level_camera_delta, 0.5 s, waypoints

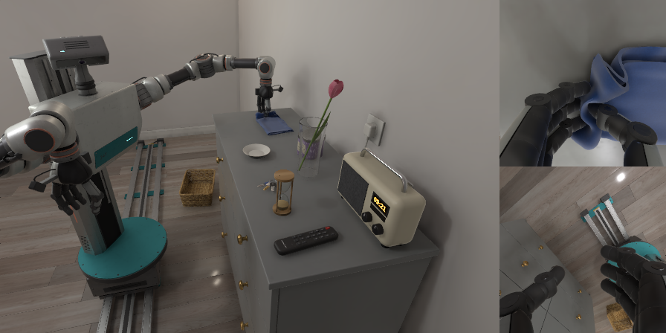R -427 470 594, 1 100 0, -96 1 29, 42, tips 0 -31 145, 23 29 147, 0 29 147, -23 29 146. L 79 530 1438, 0 100 0, 30 -1 -95, 6, tips 0 15 144, 23 0 145, 0 -8 147, -23 0 145. Base. Camera 1375, 0 51 86, 100 0 0

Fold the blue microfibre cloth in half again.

R500500500500500500501t500500500i500500500m500500500r500501500 L517447455493500498494t500485494i500505497m500512495r500504498 B500500500
